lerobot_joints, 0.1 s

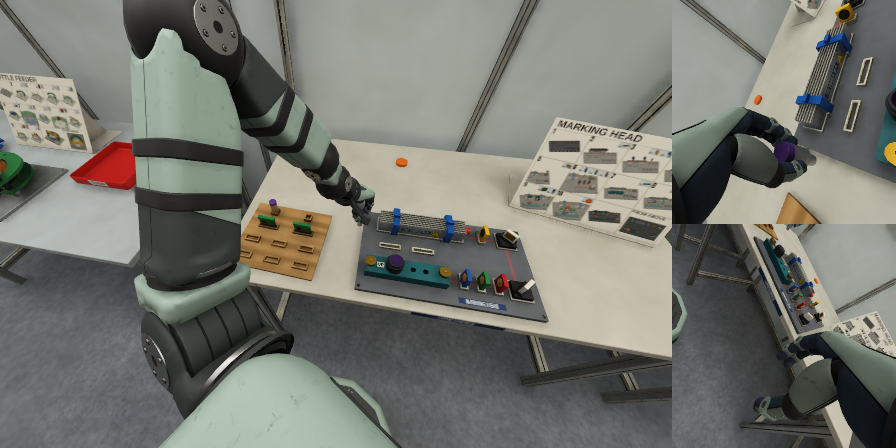R joints 149 36 -66 97 -69 -42 -80, 322 -484 183, 0 0 -100, 57 82 0, 51, tips 12 8 104, 20 71 105, 5 71 105, -8 34 56. L joints 151 21 -2 127 7 14 -19, 478 270 159, 0 0 -100, -100 0 0, 17, tips 13 -23 104, 20 -52 105, 5 -53 106, -8 -36 46. Torso joints 777. Base. Head 40 52. Camera 112 48 654, 47 40 -78, 64 -76 0
{"right_j1.pos": 148.7, "right_j2.pos": 35.8, "right_j3.pos": -66.3, "right_j4.pos": 96.7, "right_j5.pos": -68.9, "right_j6.pos": -41.8, "right_j7.pos": -80.3, "right_grip.pos": 63, "right_thumb_x.pos": 12.3, "right_thumb_y.pos": 7.6, "right_thumb_z.pos": 104.4, "right_index_x.pos": 20.1, "right_index_y.pos": 70.8, "right_index_z.pos": 105.3, "right_middle_x.pos": 5.0, "right_middle_y.pos": 70.9, "right_middle_z.pos": 105.3, "right_ring_x.pos": -8.2, "right_ring_y.pos": 33.9, "right_ring_z.pos": 55.6, "left_j1.pos": 151.4, "left_j2.pos": 21.4, "left_j3.pos": -2.1, "left_j4.pos": 126.5, "left_j5.pos": 6.9, "left_j6.pos": 13.9, "left_j7.pos": -18.9, "left_grip.pos": 21, "left_thumb_x.pos": 12.9, "left_thumb_y.pos": -22.8, "left_thumb_z.pos": 104.5, "left_index_x.pos": 19.9, "left_index_y.pos": -52.3, "left_index_z.pos": 105.4, "left_middle_x.pos": 5.0, "left_middle_y.pos": -53.1, "left_middle_z.pos": 105.5, "left_ring_x.pos": -8.4, "left_ring_y.pos": -36.0, "left_ring_z.pos": 46.4, "t1.pos": 777.2, "forward.pos": 0.0, "left.pos": 0.0, "turn_left.pos": 0.0, "pan.pos": 40.1, "tilt.pos": 51.6}

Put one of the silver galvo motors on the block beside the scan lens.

{"right_j1.pos": 148.7, "right_j2.pos": 35.9, "right_j3.pos": -66.3, "right_j4.pos": 96.7, "right_j5.pos": -68.9, "right_j6.pos": -41.8, "right_j7.pos": -80.3, "right_grip.pos": 63, "right_thumb_x.pos": 12.4, "right_thumb_y.pos": 6.8, "right_thumb_z.pos": 104.5, "right_index_x.pos": 20.2, "right_index_y.pos": 70.9, "right_index_z.pos": 105.3, "right_middle_x.pos": 5.0, "right_middle_y.pos": 71.1, "right_middle_z.pos": 105.3, "right_ring_x.pos": -8.2, "right_ring_y.pos": 33.8, "right_ring_z.pos": 55.7, "left_j1.pos": 148.5, "left_j2.pos": 11.9, "left_j3.pos": 7.6, "left_j4.pos": 127.0, "left_j5.pos": 11.7, "left_j6.pos": 15.4, "left_j7.pos": -5.2, "left_grip.pos": 3, "left_thumb_x.pos": 13.2, "left_thumb_y.pos": -34.3, "left_thumb_z.pos": 101.4, "left_index_x.pos": 18.9, "left_index_y.pos": -46.0, "left_index_z.pos": 103.4, "left_middle_x.pos": 5.4, "left_middle_y.pos": -47.9, "left_middle_z.pos": 103.3, "left_ring_x.pos": -8.4, "left_ring_y.pos": -35.5, "left_ring_z.pos": 46.7, "t1.pos": 777.2, "forward.pos": 0.1, "left.pos": 0.0, "turn_left.pos": 0.0, "pan.pos": 40.1, "tilt.pos": 51.6}
